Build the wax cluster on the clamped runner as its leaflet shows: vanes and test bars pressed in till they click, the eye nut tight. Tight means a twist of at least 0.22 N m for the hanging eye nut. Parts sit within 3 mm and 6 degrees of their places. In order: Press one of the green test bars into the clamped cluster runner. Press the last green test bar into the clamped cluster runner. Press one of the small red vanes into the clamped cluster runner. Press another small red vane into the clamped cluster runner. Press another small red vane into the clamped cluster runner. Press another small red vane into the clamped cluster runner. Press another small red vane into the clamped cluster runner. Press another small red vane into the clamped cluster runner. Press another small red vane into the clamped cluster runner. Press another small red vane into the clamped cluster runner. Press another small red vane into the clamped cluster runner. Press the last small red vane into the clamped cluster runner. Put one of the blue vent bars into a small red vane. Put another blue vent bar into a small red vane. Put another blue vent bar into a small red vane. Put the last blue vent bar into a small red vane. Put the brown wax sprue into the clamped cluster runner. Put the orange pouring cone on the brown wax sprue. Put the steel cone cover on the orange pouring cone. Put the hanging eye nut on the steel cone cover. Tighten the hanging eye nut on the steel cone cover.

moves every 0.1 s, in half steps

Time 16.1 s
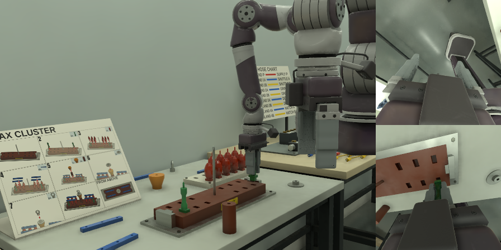C507 R548580570499600500568500573017e546453571 L548534408499600500502500600094e578425443

R500516500499500498500
R500520500
R500520500
R503522501
R500526500
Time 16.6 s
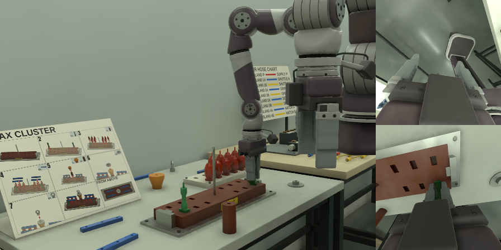C507 R548585570500600500568500573017e543459571 L548534408499600500502500600094e578425443

R502514499
hold
hold
hold
R500510500500500500520
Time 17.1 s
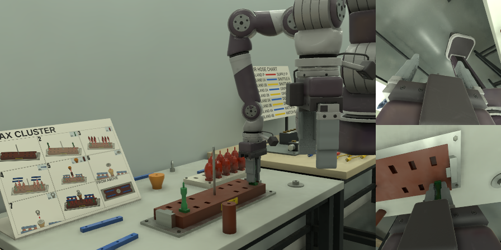C507 R548586570499600500568500573017e542460572 L548534408499600500502500600094e578425443

hold
hold
hold
R501480502
R498452505
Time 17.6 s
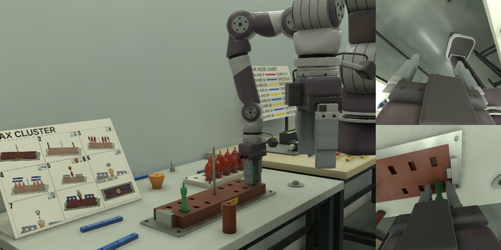C507 R548586570499600500568500573037e542460572 L548534408499600500502500600094e579425443

R488434513
R478428523
R464432536e532438512 Le500502500
R450442550e528454518
R441454559e520474520
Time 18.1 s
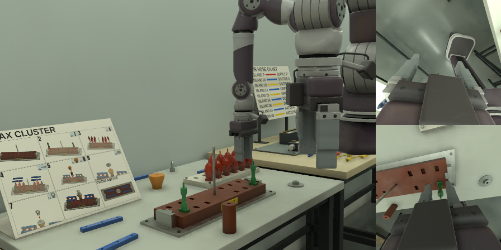C507 R540568578499600500568500573037e552443573 L548534408499600501502500600094e579426443

R433464568e507490525
R430476572e490504531
R432492571e480518533
R438508565e472530533
R447524555e469538532
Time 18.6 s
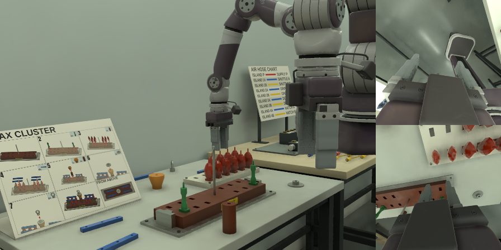C507 R522564596500600500568500573037e550445582 L548534408499600500502500600094e579426443

R458542543e464548530
R469558532e461556529
R478564523
R488564513
R496558506
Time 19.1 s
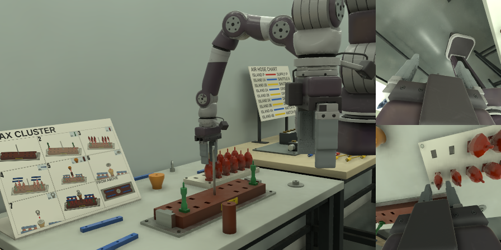C507 R514579605500600500568500573037e540460589 L548534408499600500502500600094e579426444

R501548502
R504532499
R503514497
hold
R502498499
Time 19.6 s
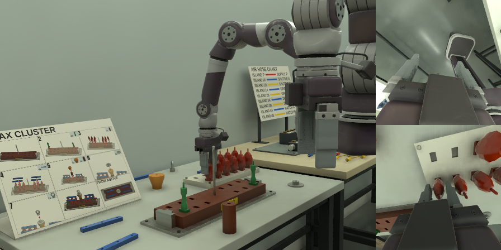C507 R513586605500600500568500573037e538466591 L548534408499600500502500600094e579426444

hold
R502498499501500502463
hold
R502498499500500500500
hold
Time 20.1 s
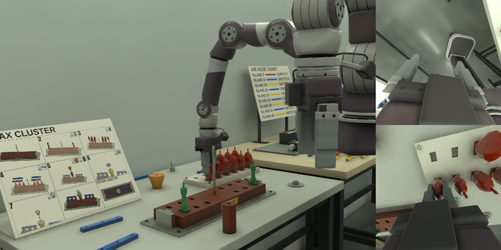C507 R513586605499600501568500573024e538466591 L548534408499600500502500600094e579426444

R499484498
R497458492
R493442481
R485442465
R477452449
